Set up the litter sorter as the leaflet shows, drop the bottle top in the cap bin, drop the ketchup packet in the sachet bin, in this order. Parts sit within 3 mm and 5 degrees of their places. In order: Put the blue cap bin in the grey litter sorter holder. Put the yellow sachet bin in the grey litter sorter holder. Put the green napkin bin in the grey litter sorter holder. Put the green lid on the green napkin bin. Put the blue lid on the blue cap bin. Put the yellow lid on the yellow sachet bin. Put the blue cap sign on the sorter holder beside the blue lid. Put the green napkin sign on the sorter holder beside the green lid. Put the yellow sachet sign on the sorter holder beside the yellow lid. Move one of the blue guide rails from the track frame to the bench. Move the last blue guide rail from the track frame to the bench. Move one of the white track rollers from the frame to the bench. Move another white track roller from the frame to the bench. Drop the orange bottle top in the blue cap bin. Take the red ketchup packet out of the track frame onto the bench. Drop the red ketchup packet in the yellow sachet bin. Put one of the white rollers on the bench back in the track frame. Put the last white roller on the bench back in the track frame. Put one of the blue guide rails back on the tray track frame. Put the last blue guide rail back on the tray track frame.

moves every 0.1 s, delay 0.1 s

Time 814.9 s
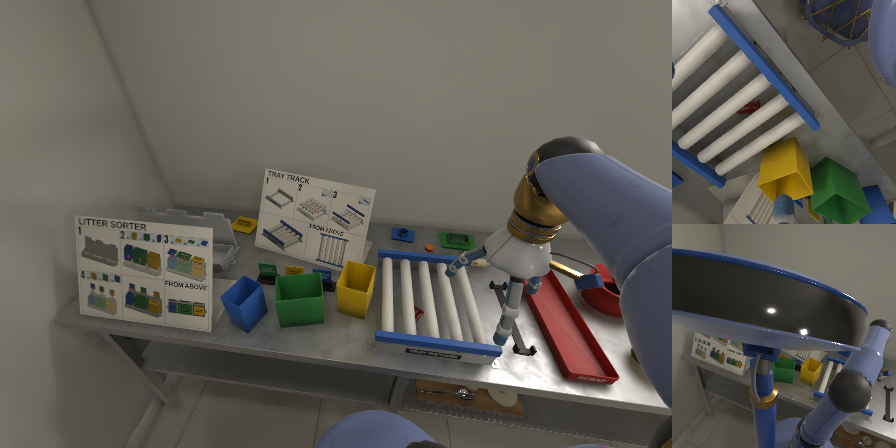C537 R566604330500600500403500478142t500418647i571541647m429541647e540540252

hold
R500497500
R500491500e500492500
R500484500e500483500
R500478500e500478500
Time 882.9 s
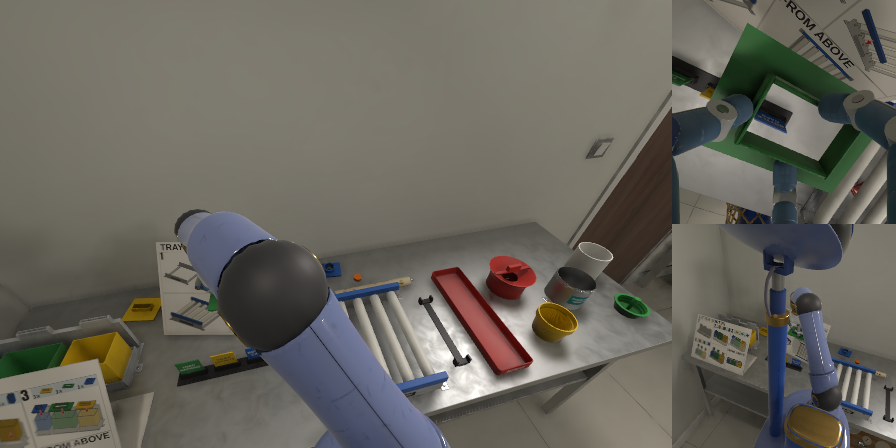C537 R429643366493597524598501521050t500469646i529518646m470518646e484554293

Ri483496494m518496495 B498548501
B498549500
B497550500
Rt500502499 B497550501
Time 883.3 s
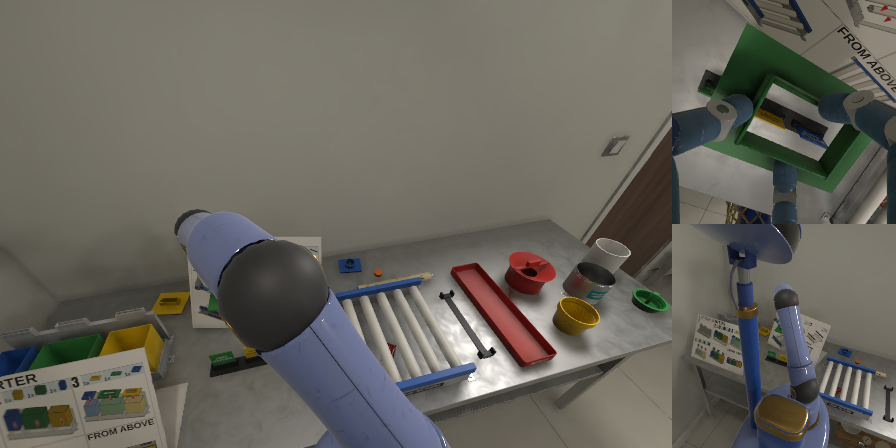C537 R429643366493597524598501521050t500469646i529517646m470518646e482554292

R500499500 B498550501
B498549500
B497548500
B497547501
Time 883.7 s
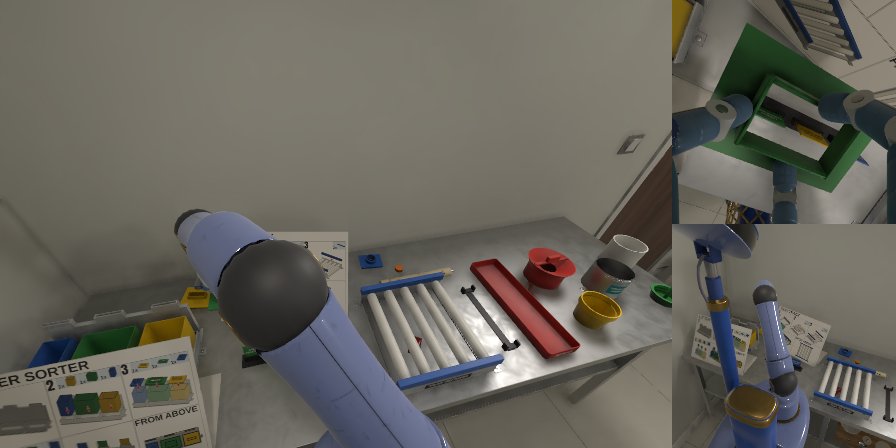C537 R429643366493597524598501521051t500468645i529517646m470518646e482554292

B498546501
B498544500
B498542500
B498540501
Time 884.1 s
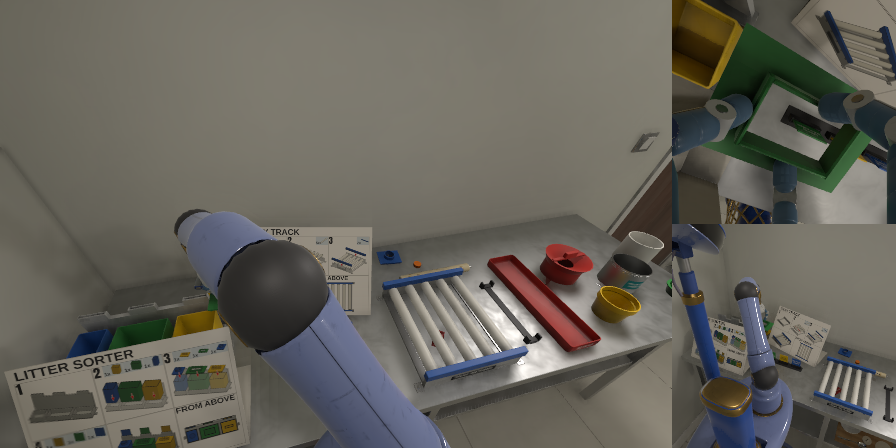C537 R429643366493597524598501521051t500468645i529517646m470518646e482554292

B498538501
B498535500
B498532500
B499529500
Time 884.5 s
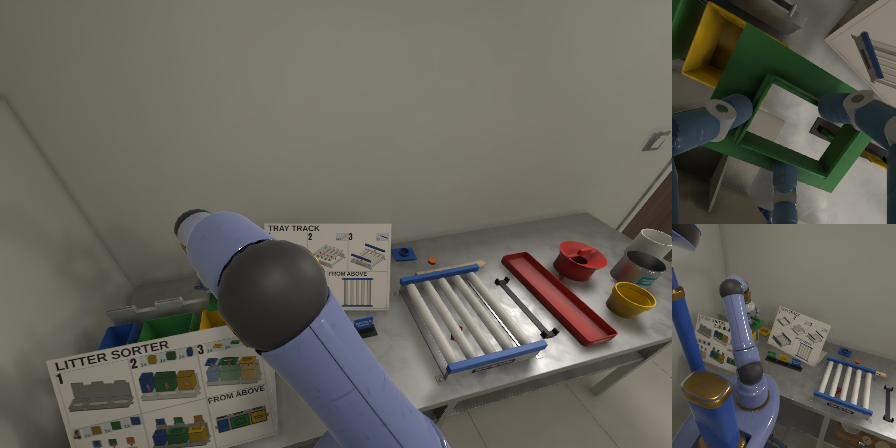C537 R429643366493597525598501521051t500468645i529517646m470518646e483554292

B499526500
B499522501
B499519501
B499515500
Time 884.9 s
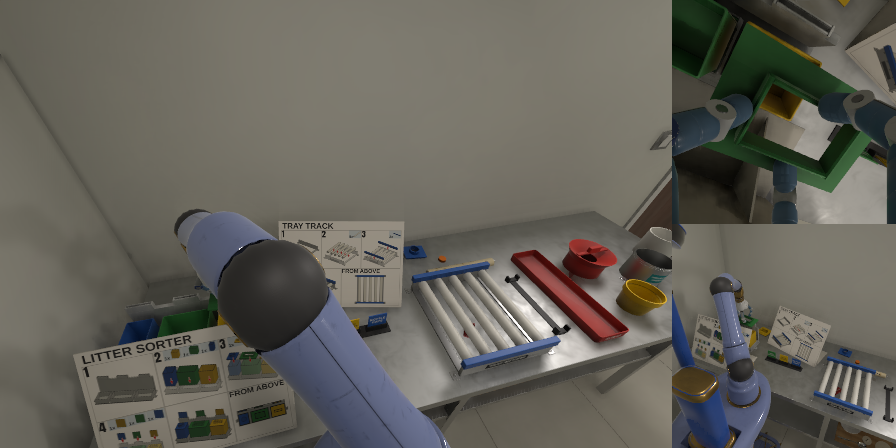C537 R429643366493597525598501521051t500468645i529517646m470518646e483554292

B499512500
B500508500
hold
hold
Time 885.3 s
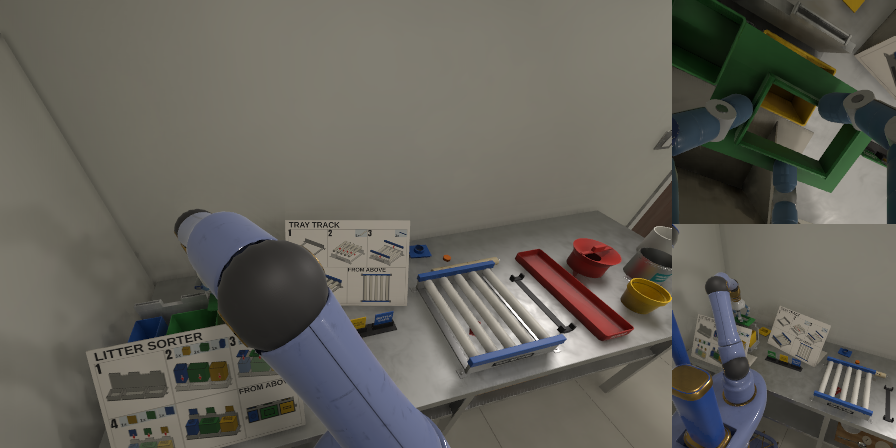C537 R429643366494597525598501521051t500468645i529517646m470518646e482554292

hold
hold
hold
hold
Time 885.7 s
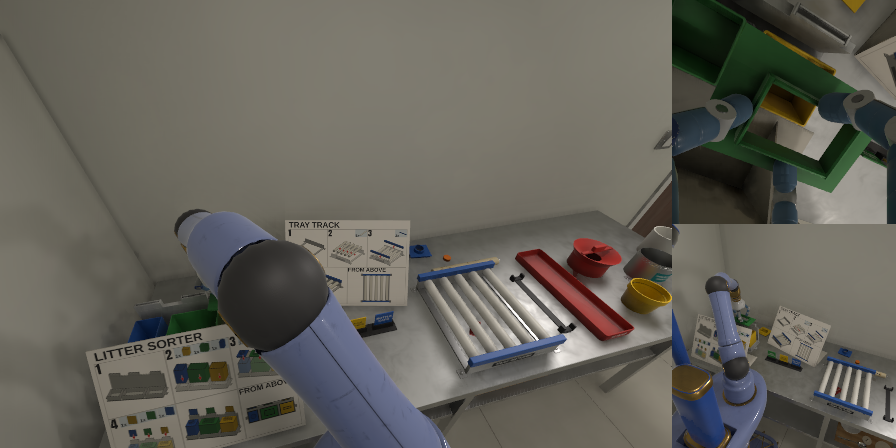C537 R429643366493597524598501521051t500468645i529517646m470518646e482554292

R488504498501500500500
R475510497
R462515496502499501500
R455518495503499501500
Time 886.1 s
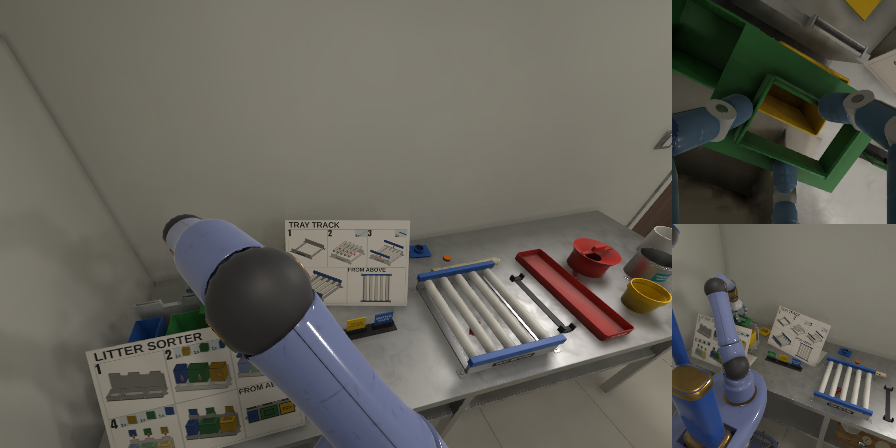C537 R419646365493596526598501521051t500468645i529517646m470518646e476558293

R451520494503499501500
R451521494503499502500
R458522495503499502500
R467523496503499502500
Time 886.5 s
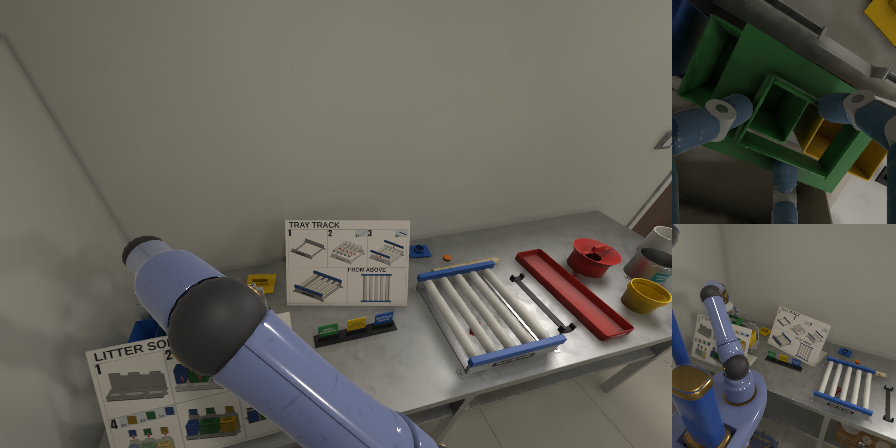C537 R399656363492595530598501522051t500468645i529517646m470518646e463571294

R478521497
R488517498
R496510499
R499504500
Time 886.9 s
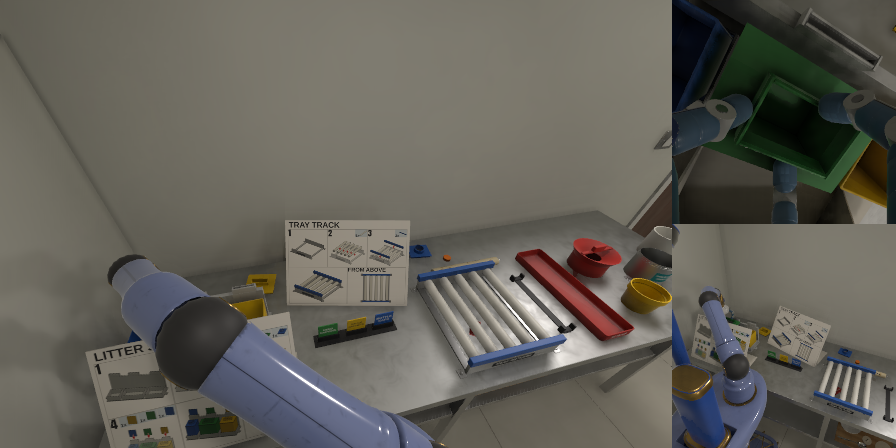C537 R392663362491595531597502523051t500468645i529517646m470518646e458578294

R500501500
hold
R501500500
hold
hold
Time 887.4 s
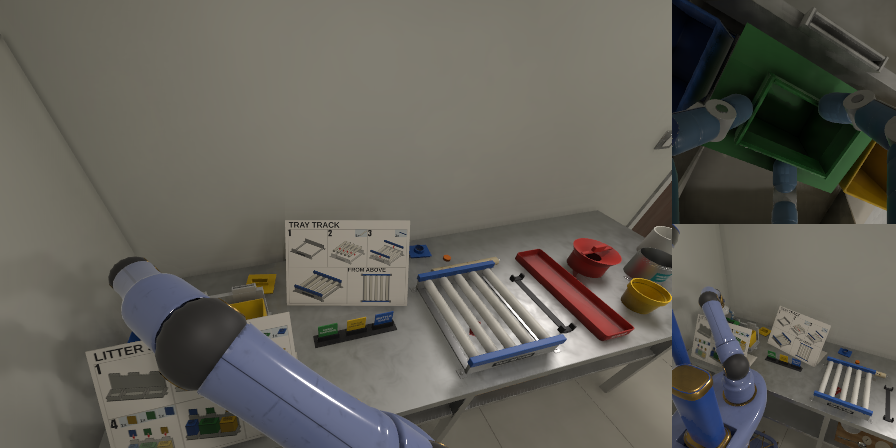C537 R392664362490595531597502523051t500468645i529517646m470518646e458578294

R500502500501500500500
R500504499
R500505499
R500505499
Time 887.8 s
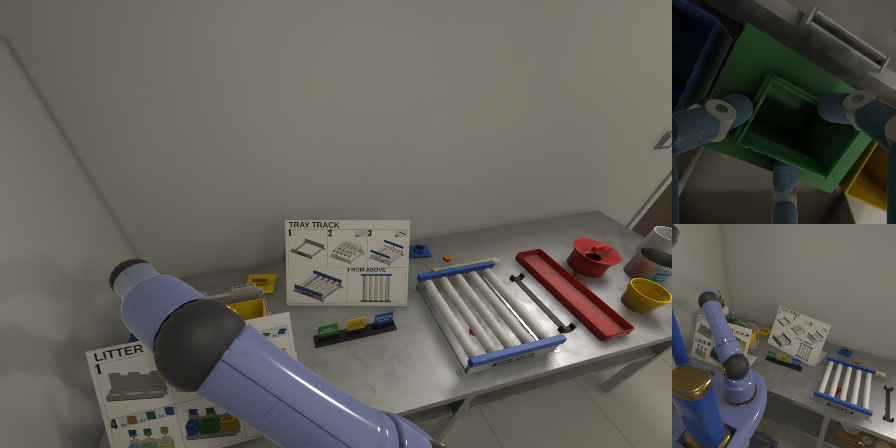C537 R392665362490594532597502523051t500468645i529517646m470518646e458578294

R500505499
R500505499
R501504499
R503502498
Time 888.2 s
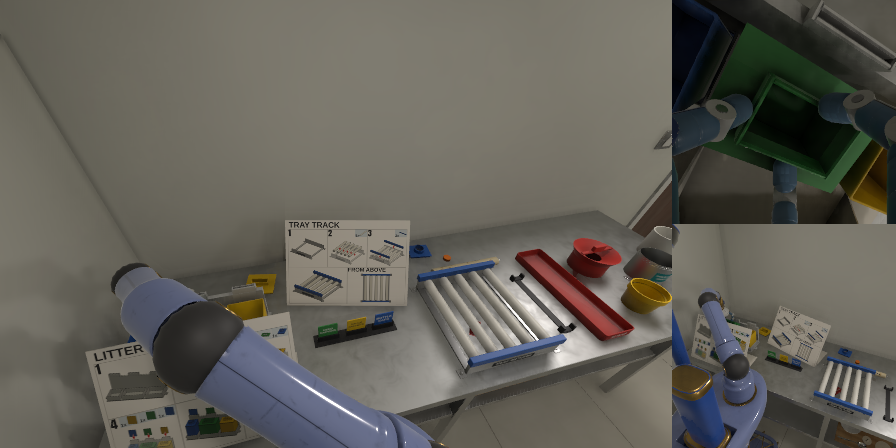C537 R392667361490594532597502523051t500468645i529517646m470518646e457579294

R504500497
R505500497
R503501498499500498500
R500502500497500496500i484497494m518496494
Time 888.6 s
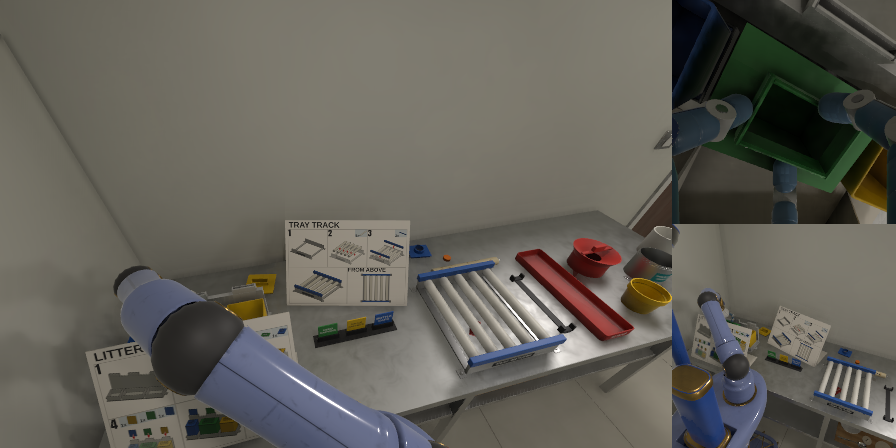C537 R394668360491594532597502523051t500468645i529517646m471518646e458578293

R498503502496500495500t500502500
R498503502496500495500i483497494
R498503502496500496500i482496494m517496495
R498504502496500496500
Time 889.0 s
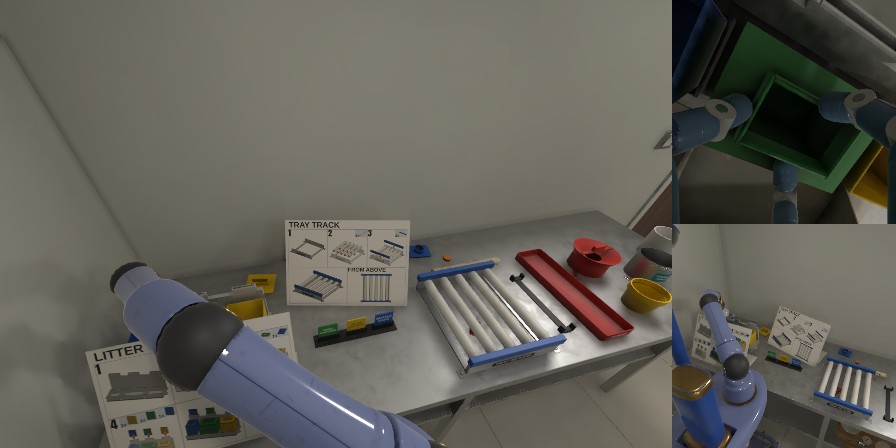C537 R393669361498597526597496523051t500468646i530517646m471518645e456584297

R498503502497500497500
R499503501
R500503500
R500502501
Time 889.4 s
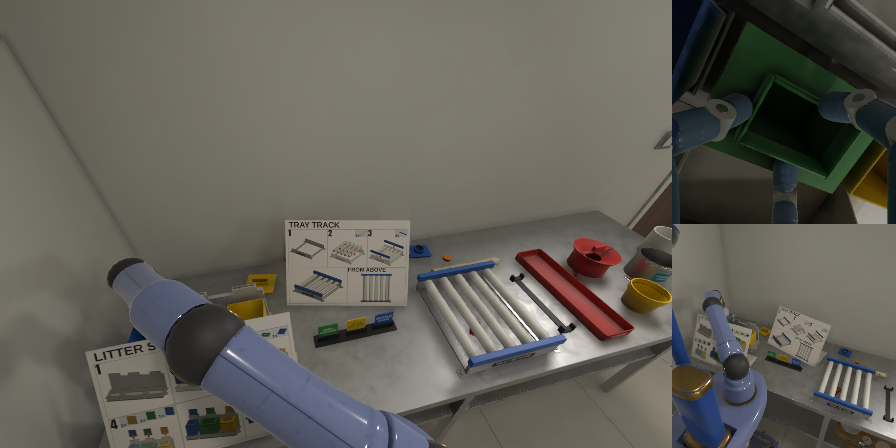C537 R393671361501597523597494523051t500468646i530517646m471518645e455588299

R500503501
R500504500
R500499500i483497494
Rm516497495
Rm517496495
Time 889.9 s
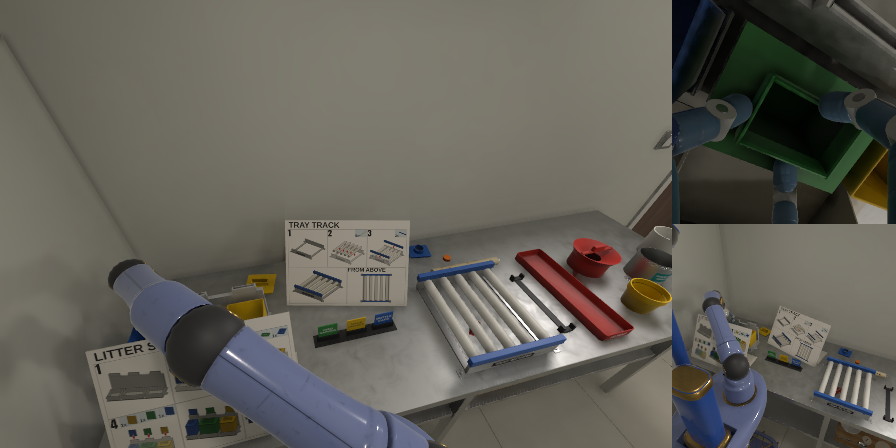C537 R393671361501597523597494523051t500468646i530517646m471518645e455588299

R500500500
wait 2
Rt500501500i490498498m509498498
Rt500501500i499500500m501500500
Rt500499500i501501500m499500500
Rt500498500i502501500m499501500
Rt500497500i502501500m498501500
Rt500497500i503502500m498502500
Rt500492500i506504500m493504500
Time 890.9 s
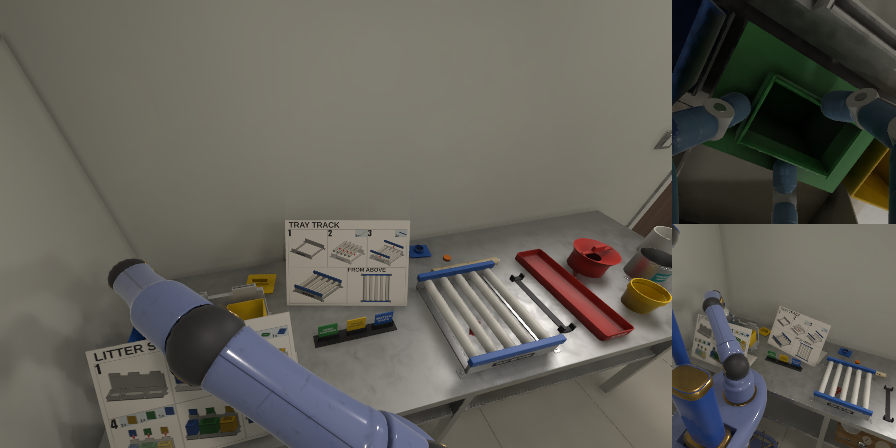C537 R393671361501597523597494523055t500466646i531518646m469518645e455588299

Rm491505501
Rt500494500i504502500m491505501
Rm491504501
R500500500m492503501
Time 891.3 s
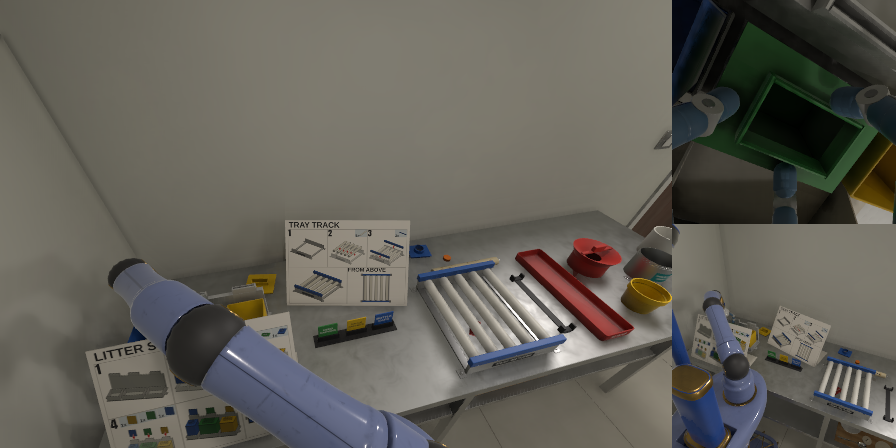C537 R392671361501597523597494523068t500458646i537521646m464522646e455588299

R500498500
R502492501m494502501
R504483502m496501501
R511475507m504498500
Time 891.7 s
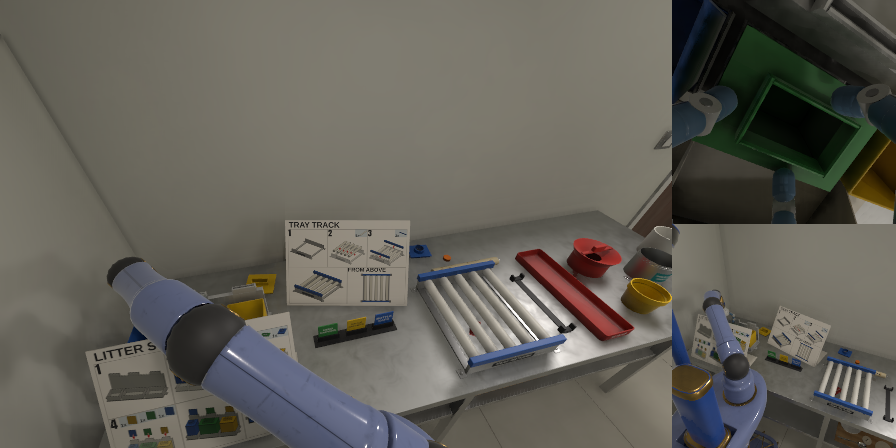C537 R393668362501597523597494523073t500458646i537521646m457524647e456586299

R522472516m506497500
R532473523t500504501i496498501m504498500
R538476527m504498500
R541479529t500504500i496498500m505498500
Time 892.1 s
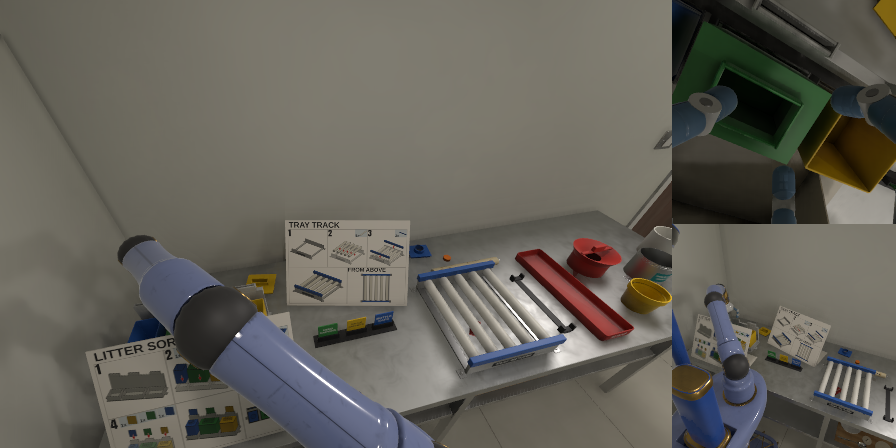C537 R404657369500597523597494523068t500459647i536521647m461522647e463576302

R542481530
R541482529m504498500
R540482528t500504499i495497499m503498499
R537484526t500500501i500499500m502499500
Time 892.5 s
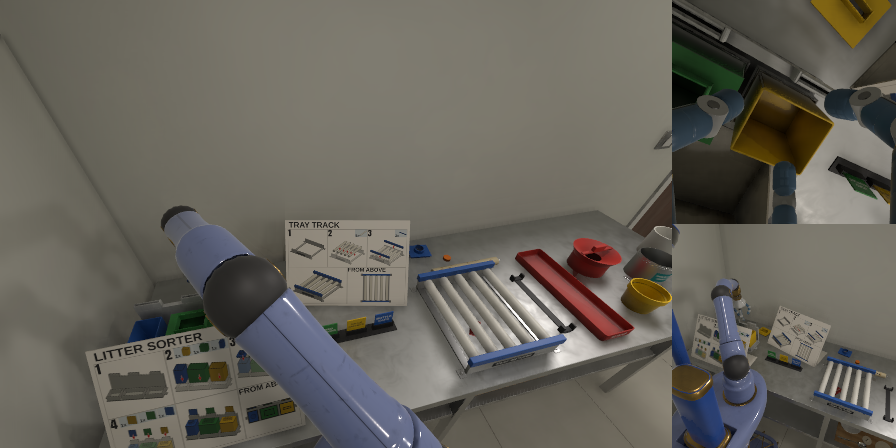C537 R422649382500597523597494523061t500462646i533519646m466520647e473569306

R530488521t500499500i501500500m501499500
R520492514
R509496506t500499500
hold
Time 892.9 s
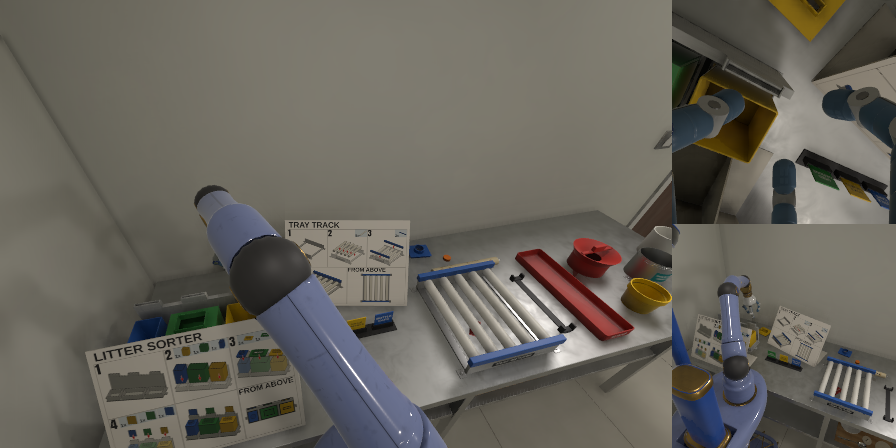C537 R433644390500597523597494523060t500462646i532519646m467519647e477566309

R500500500
hold
B500498500
B501491500
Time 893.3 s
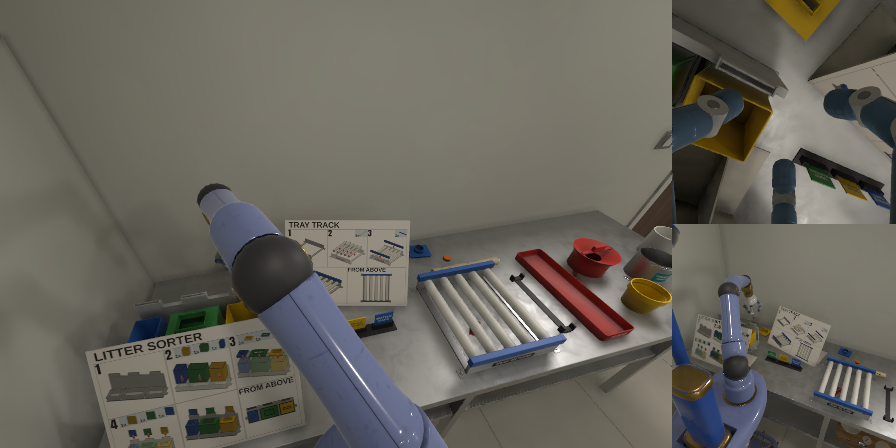C537 R433644390501597523597494523060t500462647i533519646m467519647e477567309

B501482500
B502472500
B503462500
B504454500
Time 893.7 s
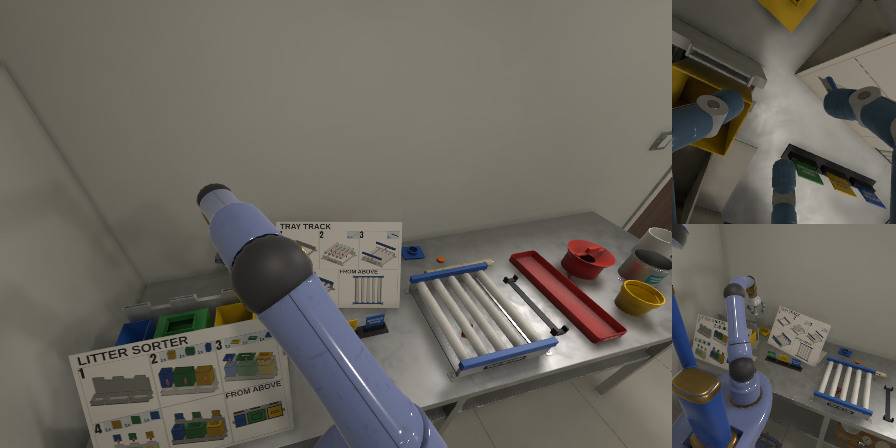C537 R433644390501597523597494523060t500462647i533519646m467519647e477567309

B504447500
B504442500
B504438500
B505436499
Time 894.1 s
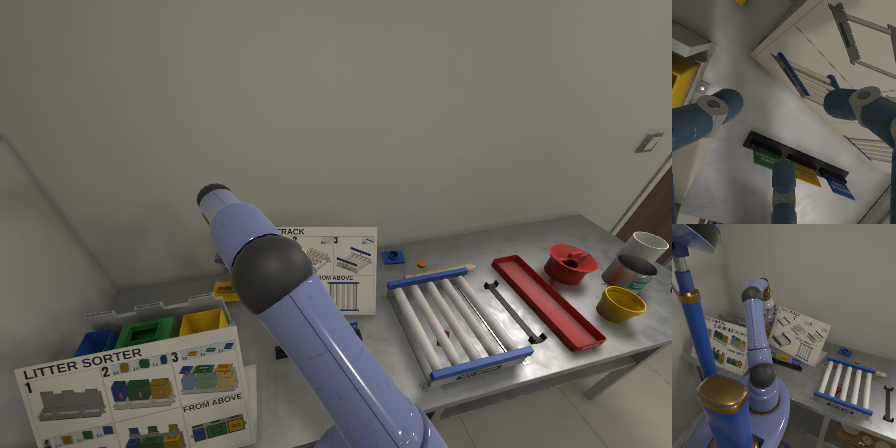C537 R433644390501597523597494523060t500462647i533519646m467519647e477567309

B505436499
B504438500
B504442500
B504447500
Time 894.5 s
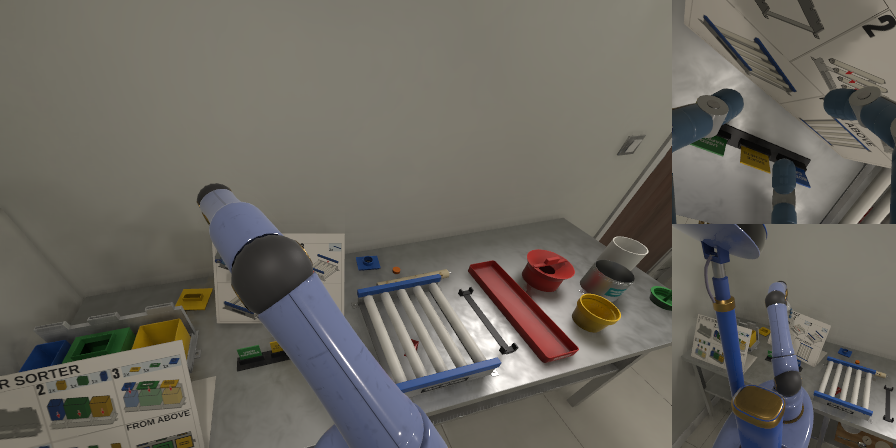C537 R433644390500597523597494523060t500462647i533519646m467519647e477567309

B504454500
B503462500
B502472500
R499500499 B501482500
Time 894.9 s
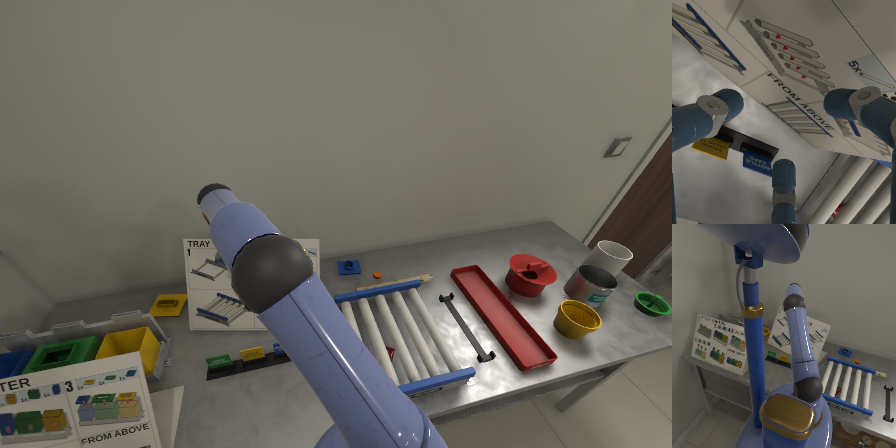C537 R433644390500597523597494523060t500462647i533519646m467519647e476567309

B501492500
hold
hold
hold
